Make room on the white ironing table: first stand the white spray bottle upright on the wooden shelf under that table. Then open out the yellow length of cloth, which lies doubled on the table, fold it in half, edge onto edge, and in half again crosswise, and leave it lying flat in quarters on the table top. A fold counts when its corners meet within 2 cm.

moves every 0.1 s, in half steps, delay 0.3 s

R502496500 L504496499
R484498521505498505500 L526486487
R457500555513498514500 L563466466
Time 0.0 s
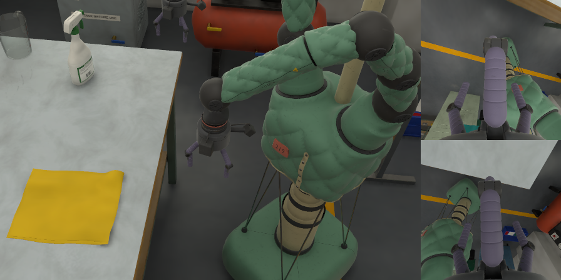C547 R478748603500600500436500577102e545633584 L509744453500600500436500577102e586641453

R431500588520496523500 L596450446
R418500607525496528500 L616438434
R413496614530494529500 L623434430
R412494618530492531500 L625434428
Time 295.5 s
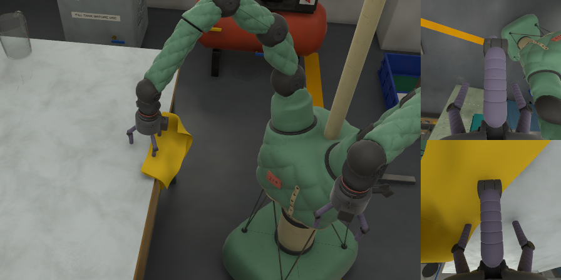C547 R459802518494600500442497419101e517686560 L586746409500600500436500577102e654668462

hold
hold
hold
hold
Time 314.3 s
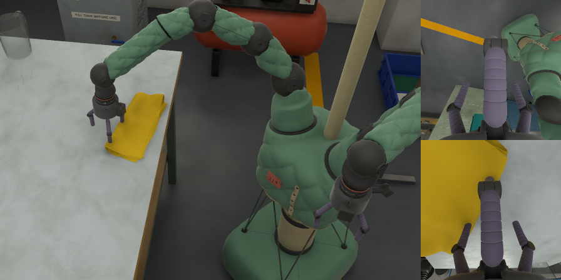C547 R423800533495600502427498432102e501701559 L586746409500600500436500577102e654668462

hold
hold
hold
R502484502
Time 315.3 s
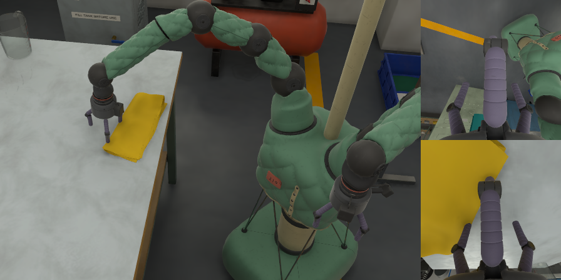C547 R423797535495600502427497432102e501700560 L586746409500600500436500577102e654668462

R518518529
R508528513
R505532505
hold
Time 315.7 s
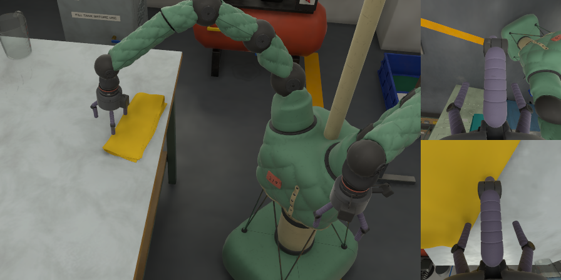C547 R427797542495600502427497432102e505697565 L586746409500600500436500577102e654668462

R504512501
hold
hold
hold
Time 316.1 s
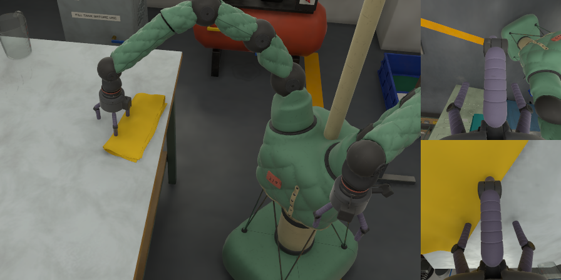C547 R427801543495600502427497432102e504698565 L586746409500600500436500577102e654668462

hold
R523504483500490500500
R545504467500484502500
R565504454500476502500
R572504450500476500500
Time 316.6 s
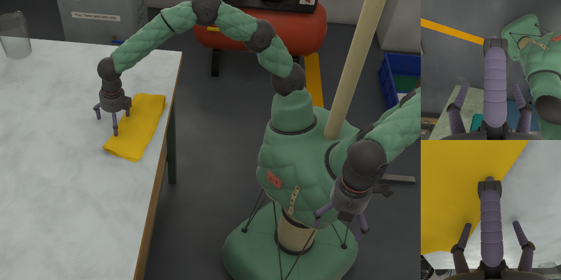C547 R428801543495600502427497431102e504698565 L586746409500600500436500577102e654668462

R574504452500480500500
R576504458500486500500
R576504462
R577504463500494500500
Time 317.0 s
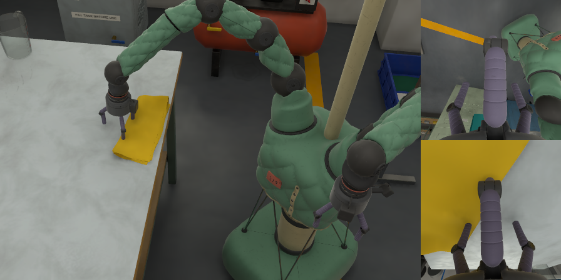C547 R437801536495600501436498423102e509693564 L586746409500600500436500577102e654668462

R575504464498494500500
R575504466
R575504466500494500500
R571504469
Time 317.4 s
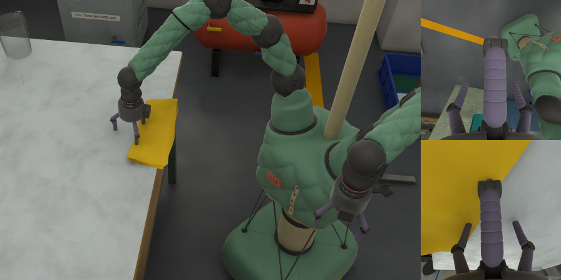C547 R448801530494600501439497421102e514689563 L586746409500600500436500577102e654668462

R554504476500496500500
hold
hold
hold
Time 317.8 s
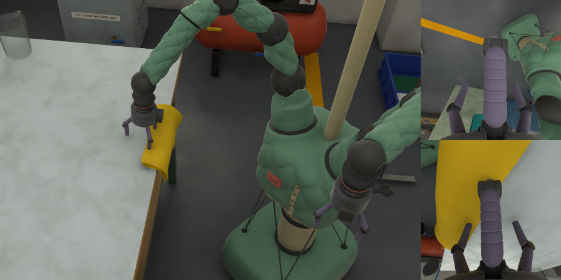C547 R457801526494600501441498419101e519686563 L586746409500600500436500577102e654668462

hold
hold
hold
hold
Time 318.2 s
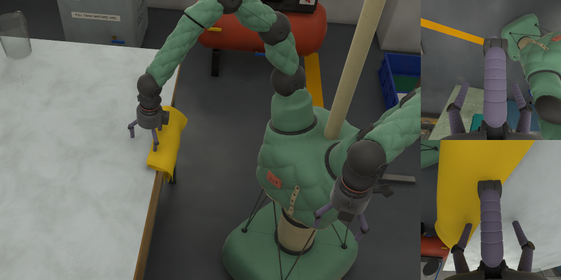C547 R459801525494600501442497419101e519685563 L586746409500600500436500577102e654668462

hold
hold
hold
hold
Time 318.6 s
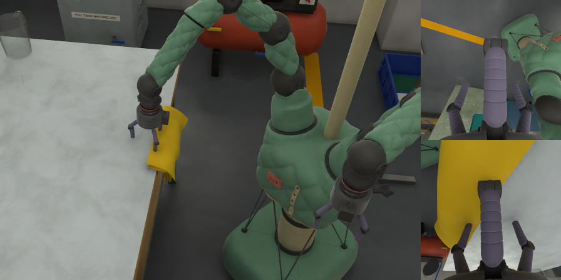C547 R459801525494600501442498419101e519685563 L586746409500600500436500577102e654668462

hold
hold
hold
hold
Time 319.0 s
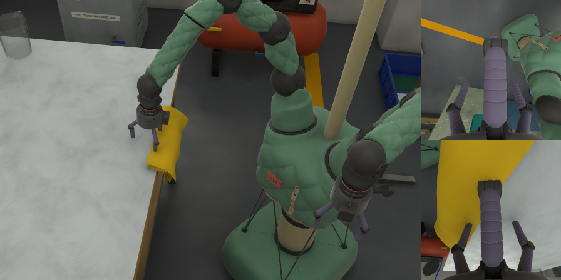C547 R459801525494600501442498419101e519685563 L586746409500600500436500577102e654668462

hold
hold
hold
hold
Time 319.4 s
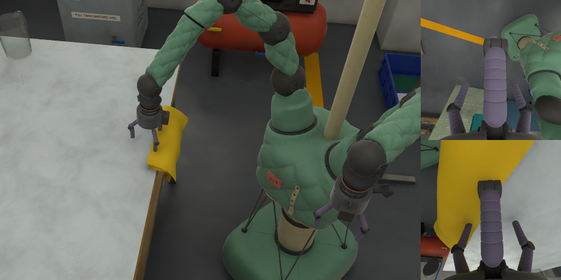C547 R459801525494600501442498419101e519685563 L586746409500600500436500577102e654668462

hold
hold
hold
hold
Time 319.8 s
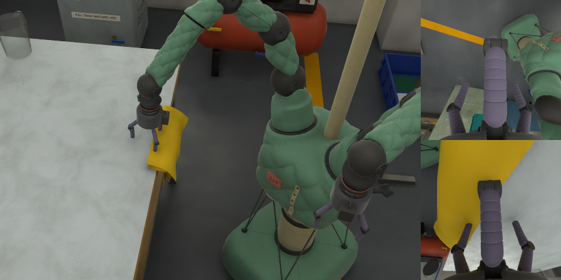C547 R459801525494600501442498419101e519685563 L586746409500600500436500577102e654668462

hold
hold
hold
R484504499
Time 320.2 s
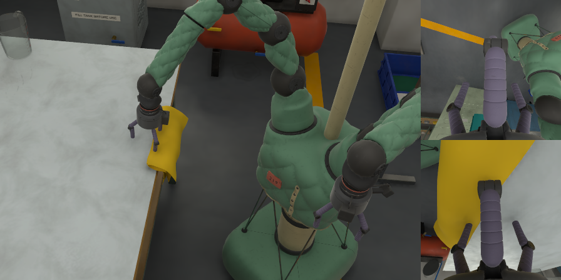C547 R459801525494600501442498419101e519685563 L586746409500600500436500577102e654668462

R459502499
R439502499
R427502499
R425502502
R425504502
